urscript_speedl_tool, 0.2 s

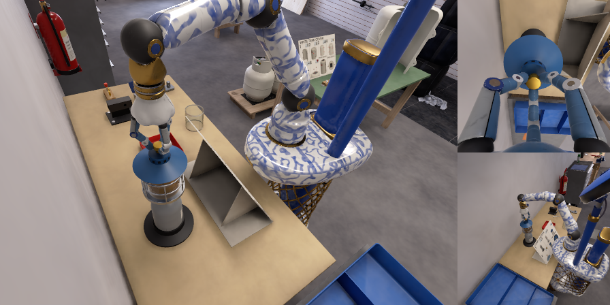R -130 440 444, 0 100 0, 99 0 16, 21, tips 0 -19 147, 16 10 147, -16 9 146. Base. Camera 839, 7 71 70, 99 -10 0

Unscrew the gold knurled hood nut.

speedl(in_tool([0.001, -0.004, 0.004, 0.01, 0.01, -1.50]), a=5)
rq_move(243)
set_thumb([0.000, 0.000, 0.000])
set_index([0.000, 0.000, 0.000])
set_middle([0.000, 0.000, 0.000])
set_base([0.000, 0.000, 0.00])
